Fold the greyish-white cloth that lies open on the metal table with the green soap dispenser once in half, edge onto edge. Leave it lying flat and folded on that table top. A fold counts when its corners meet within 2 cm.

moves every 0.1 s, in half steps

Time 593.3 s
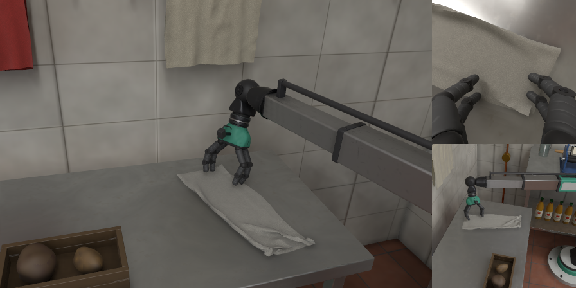C527 R516653499478593472419498558086t518449647i518551647m482550647r482448647e544595496

R500504500500500496500r500496500
hold
Rt500498500i500502500m500503500r500495500
R500502500
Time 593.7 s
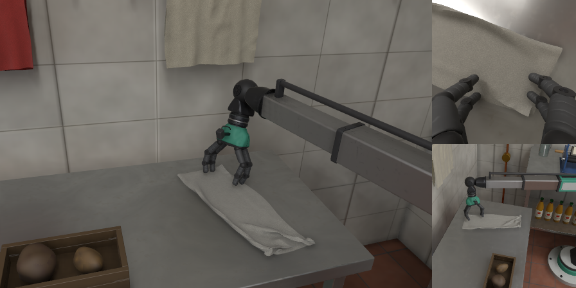C527 R516653499480594472419500558088t518448647i518551647m482551647r482447647e542595496

R498502502500500500500t500497500i500503500m500505500r500494500
R496502502m500505500r500493500
R496502502t500497500i500503500m500507500r500492499
R496502502m500508500
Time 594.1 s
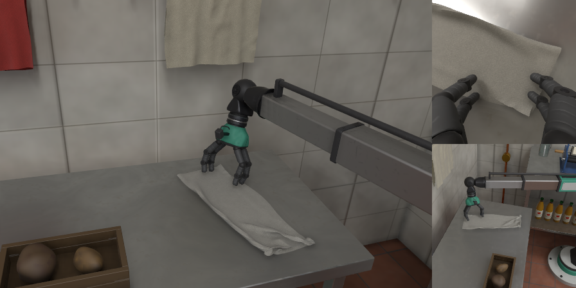C527 R515653499480594472418500558094t518445647i518554647m482552646r482444647e542595496

Rm500508500
R498500502m500508500
Rr500498500
Rr500499501
Rr500500501
